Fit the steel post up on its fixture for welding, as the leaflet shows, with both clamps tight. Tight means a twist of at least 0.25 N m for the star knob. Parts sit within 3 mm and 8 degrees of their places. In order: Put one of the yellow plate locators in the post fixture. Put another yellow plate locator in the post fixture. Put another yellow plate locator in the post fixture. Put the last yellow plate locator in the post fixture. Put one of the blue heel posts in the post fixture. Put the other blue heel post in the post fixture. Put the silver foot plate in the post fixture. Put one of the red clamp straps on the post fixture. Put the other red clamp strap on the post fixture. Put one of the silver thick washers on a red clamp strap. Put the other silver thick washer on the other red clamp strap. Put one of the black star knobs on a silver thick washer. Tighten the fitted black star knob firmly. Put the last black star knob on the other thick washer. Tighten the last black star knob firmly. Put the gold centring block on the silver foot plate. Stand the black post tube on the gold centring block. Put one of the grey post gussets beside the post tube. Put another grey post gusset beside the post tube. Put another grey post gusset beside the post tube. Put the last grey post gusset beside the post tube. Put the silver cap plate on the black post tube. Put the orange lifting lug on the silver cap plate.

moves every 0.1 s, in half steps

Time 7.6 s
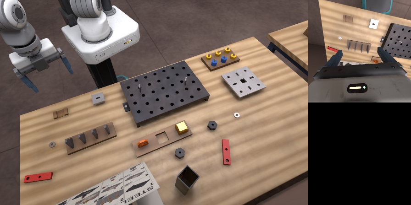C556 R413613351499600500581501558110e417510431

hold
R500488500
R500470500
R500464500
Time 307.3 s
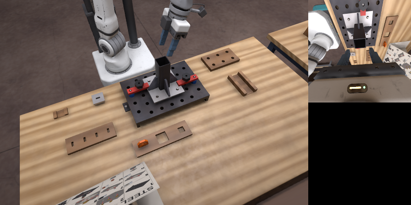C556 R503618385471595488535499406063e444557448

R391544462506500489500
R394556461506500489500
R397562461504500491500
R396564463503500490500
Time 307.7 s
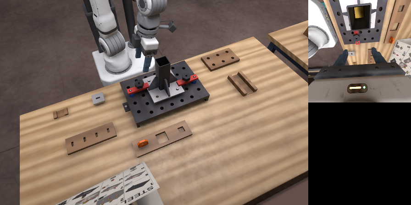C556 R480629377479597492535500406074e435557455

R396564465504500488500
R397564468504500488500
R396564473504500491500
R391564482504502491500
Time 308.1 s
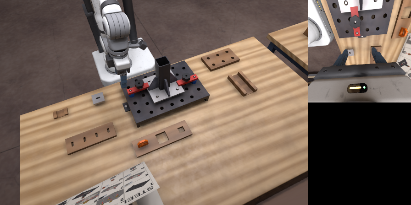C556 R458642370488599496535500406074e435557459

R390564498503502490500
R390564513503500490500
R394566529503500492500
R402570535503500492500
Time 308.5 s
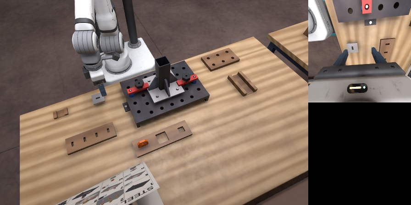C556 R435656373496600499534500406074e437557459

R427580531502500494500
R457586521502500497500
R480570510503500500500
R493544502501500498500
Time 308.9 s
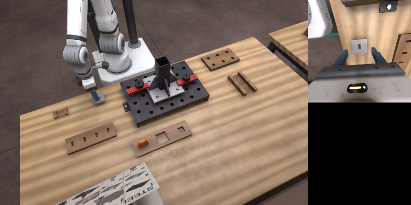C556 R424672378500600501534501406074e437557452

R499524502
R500514500
R500506500
R500504500
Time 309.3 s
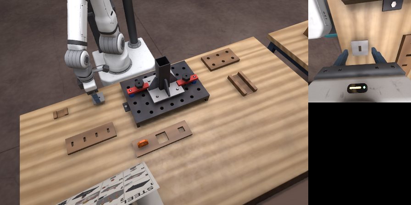C556 R424676378500600500534500406074e436557449

hold
R500502500
hold
hold
hold
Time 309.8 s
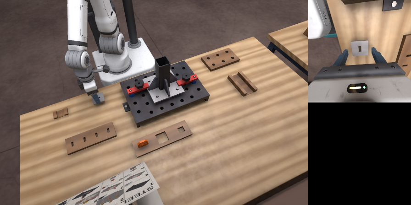C556 R424676378500600500534500406074e436557449

R501514498502502501500
R501528498502504501500
R501530498
R500522500
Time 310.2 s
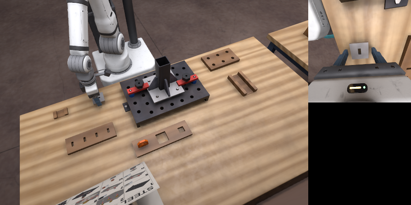C556 R424681377500600501532501405074e436557444

R500512500
hold
hold
R499500502500500500460
R500500500500500500460
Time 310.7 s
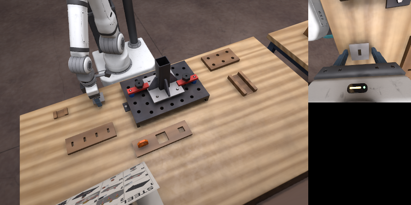C556 R424683377500600501532501405071e435557443

R500500500500500500460
R500500500500500500460
R500500500500500500460
R500500500500500500490
R500500500500500500490
R500500500500500500490
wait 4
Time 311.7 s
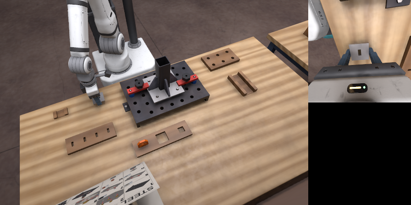C556 R424683377500600501532501405056e435557443

R500480500
R503458500
R511440496
R520430490
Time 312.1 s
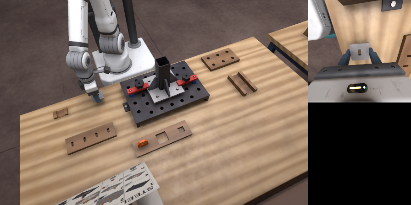C556 R425675377500600501532501405056e437557449

R541428478
R564428468
R583430465
R594430467
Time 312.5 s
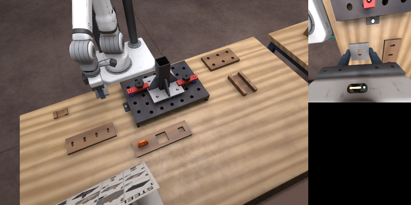C556 R438660371499600501532501405056e437557454

R599432484500498497500
R602432501
R601426518
R600422527
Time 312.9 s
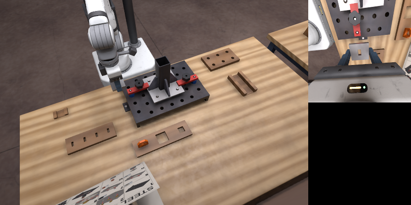C556 R459645371500600501533501406056e436557457

R597424530
R596426531501498498500
R596426531
R596426531
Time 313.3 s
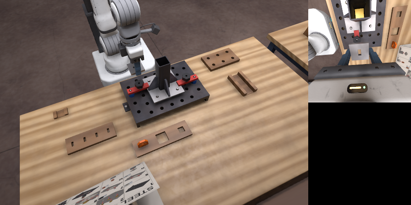C556 R480629377500600501534501406056e434557459

R599428528
R595436526500498500500
R582478524
R563520519
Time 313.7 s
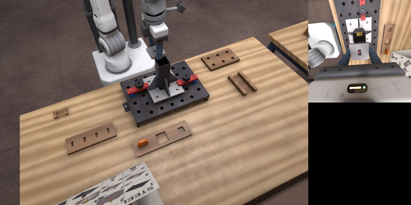C556 R499618383499600501535501406056e437557453

R534536511
R510530503
R500520500
R500512500
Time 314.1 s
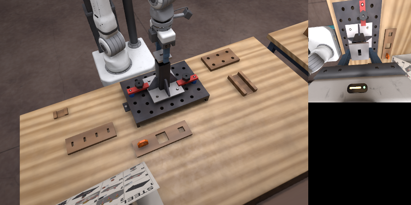C556 R503624384500600501535501406056e438557452

R503506500
R500502500
hold
R500496500
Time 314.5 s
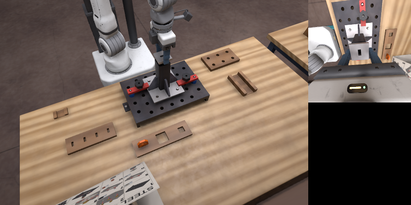C556 R504625384500600501535501406056e438557452

hold
hold
hold
R499500502500500497500
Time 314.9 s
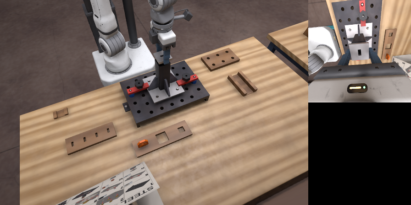C556 R504625384500600501535501406056e439557452

R499502502500502497500
R499504502500502497500
R500508500
R500508500
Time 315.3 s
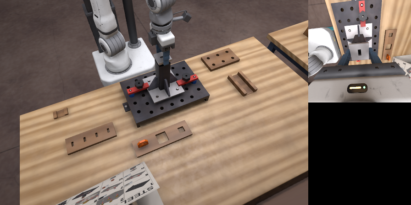C556 R504627384502600501534500406056e438557452

R500506500
R500506500
R500508500
R500508500
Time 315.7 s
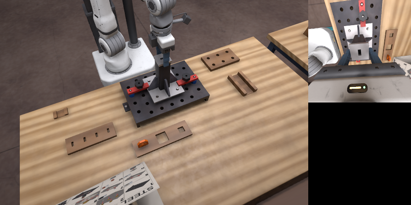C556 R504629384502600501534500406056e438557452

R499508502
R500508500
R500506500
R500506500
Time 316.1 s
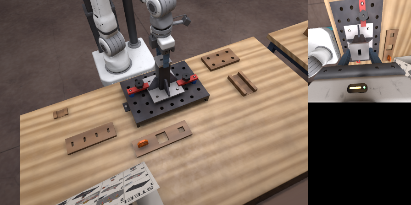C556 R504630384501600501534500406056e438557452

hold
hold
R500498500500500500500
hold
hold
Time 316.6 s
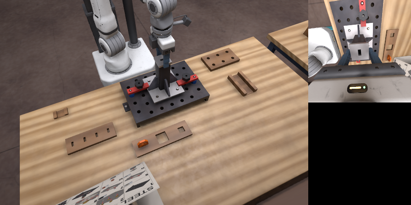C556 R504630384501600501534501406056e439557452

hold
R500500500500500500514
R500500500500500500511
hold
hold
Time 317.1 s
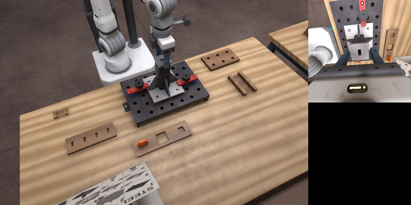C556 R504630384501600501534501406068e439557452

hold
R500486500
R498468499500500497500
R495454484
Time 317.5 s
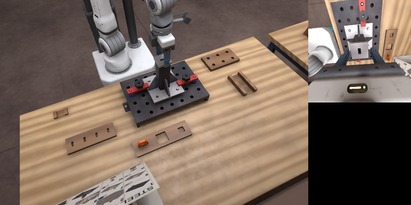C556 R503627384502600501534500406067e438557452

R489450462500500500460
R480482430502500501460
R467524403500500500460
R462550390499502502500
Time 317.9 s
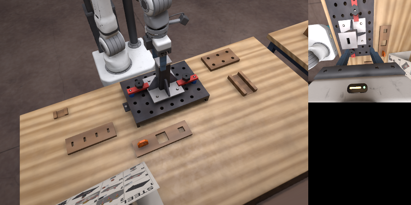C556 R499623371502600501534501406058e442557446

R465558389499502502468
R469562390
R467564391
R465564389
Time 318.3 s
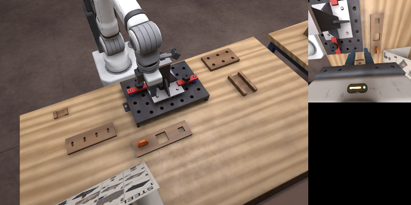C556 R491636347502600502533501406026e449560430

R465564387
R466568388499502502500
R466570395
R472580417
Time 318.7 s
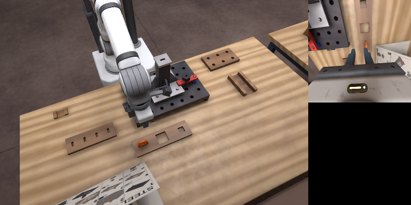C556 R484650324501600502532502405026e453568409

R477590443497500500500
R489578472
R497552490
R502528501
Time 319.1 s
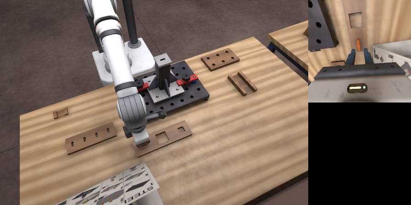C556 R481666316501600501532501405026e454574400

R502516501
R502508501
hold
R502502501
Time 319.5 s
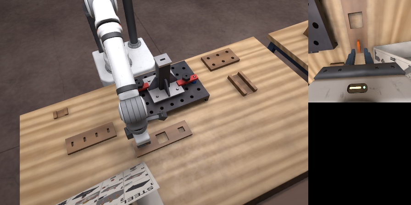C556 R481668316501600501532501405026e454574399

hold
hold
hold
R499518504500498500500
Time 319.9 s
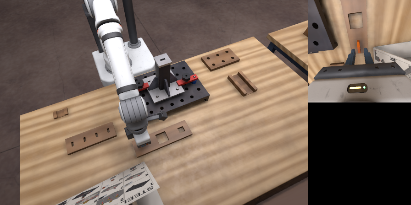C556 R481669316501600501532501405026e454574399

R498536506499496502500
R499540504
R499530502
R499516502
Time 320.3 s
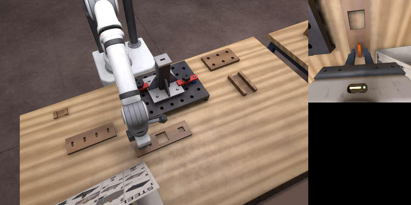C556 R481677317500600501534500406026e455575398

hold
R500500500
R500500500500500500474
hold
hold
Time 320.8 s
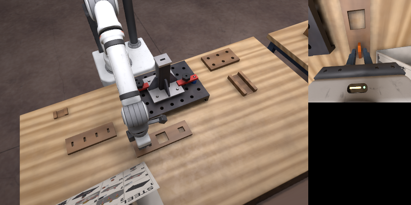C556 R481677317500600501534500406018e455575397

hold
hold
hold
hold
hold
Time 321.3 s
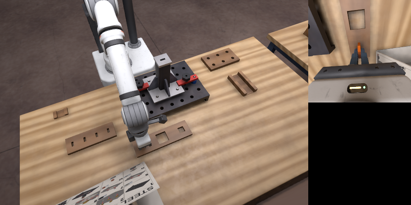C556 R481677317500600500534500406008e455575397

R500478500
R502454501
R501434508
R506426519
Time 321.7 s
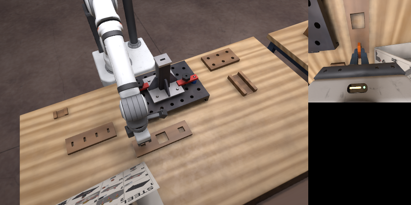C556 R481667318500600500534500406008e454573401

R511418538
R519414559
R526416579
R529418591
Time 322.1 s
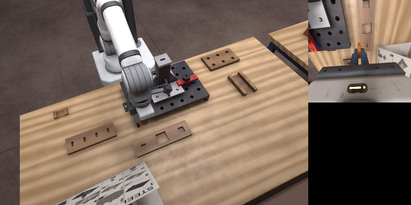C556 R486649332500600500534500406008e452566414

R531418595
R530418597
R530420594
R531420595
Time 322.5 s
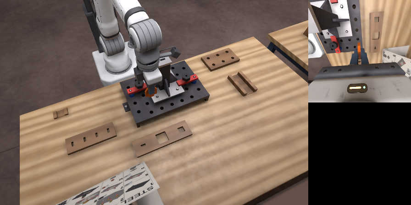C556 R493631352500600500534500406008e448560433

R533422597
R533422597
R534422595
R535428593503498500500
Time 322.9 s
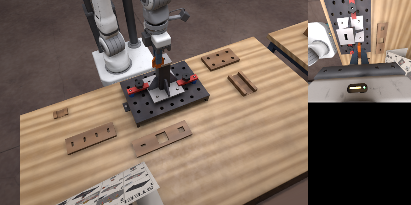C556 R500615373500600500534500406008e442557446

R529466581
R522508564
R513530537
R504530515
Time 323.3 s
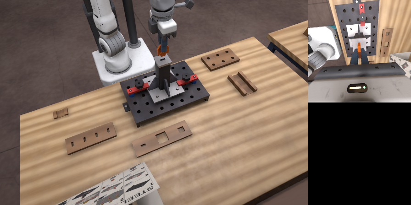C556 R504616384500600501535501406008e438557452

R499520502
R498510499
R501506498
hold
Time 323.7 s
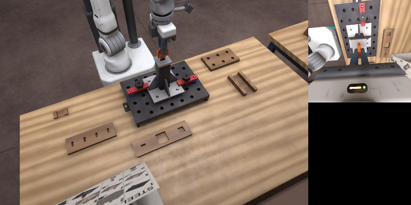C556 R504619384500600501535501406008e438557452

R500500500
hold
R498500499
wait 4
R499502502498500499500
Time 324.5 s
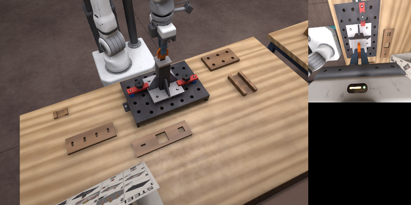C556 R504619384500600501535501406008e438557452

R498504503
R499506502
R500510500
R500512500
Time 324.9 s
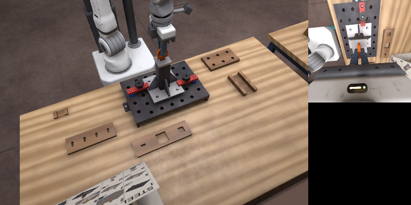C556 R504620384501600500535500406008e438557452

R500510500
R500510500
R500510500
R500510500
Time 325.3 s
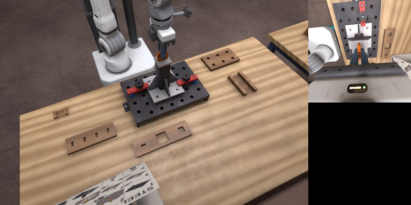C556 R503623384501600500535500406008e438557452

R500510500
hold
hold
R501500498500500500500
hold
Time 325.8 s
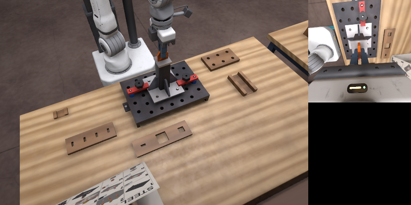C556 R504623384500600500535500406008e438557452

R500500500
hold
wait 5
R500500500500500500514
R500500500500500500511
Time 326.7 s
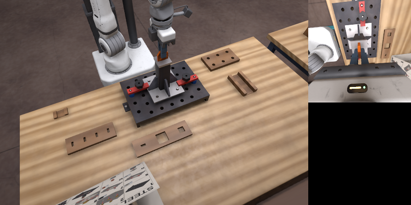C556 R504623384501600500535500406008e438557452

hold
hold
hold
hold
R500494500
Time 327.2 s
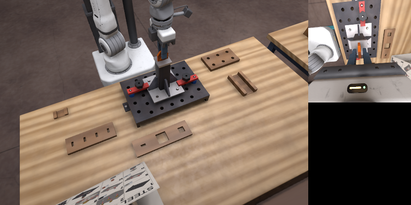C556 R504623384501600500535500406019e438557452

R500482500
R499470502503500500540
R498458503503500500540
R489450514500500500540
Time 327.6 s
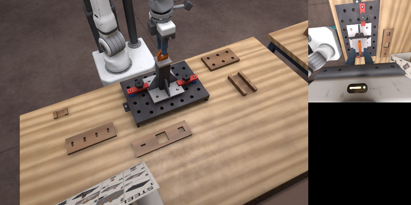C556 R503615385501600501535501406029e438557452

R471442536500500500540
R455440551500500500532
R451446553
R461466543
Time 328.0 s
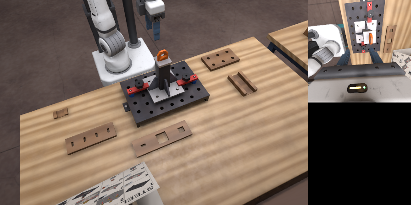C556 R494604395501600500535500406065e429557461

R475492527
R489510512
R498512503
R500506500
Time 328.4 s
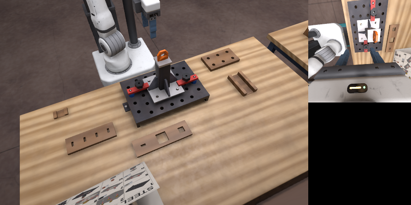C556 R492605398501600501535500406066e426558464

R500504500
hold
hold
hold
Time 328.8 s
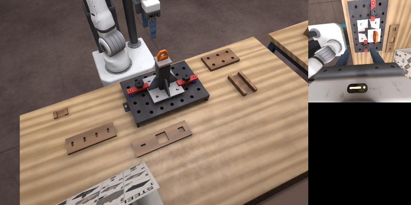C556 R492605398501600501535501406066e426558464

hold
hold
hold
hold
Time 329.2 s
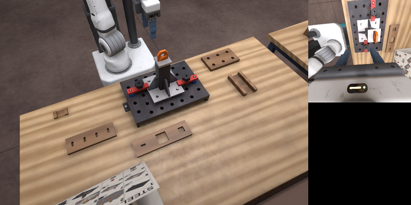C556 R492605398501600501535501406066e426558464

hold
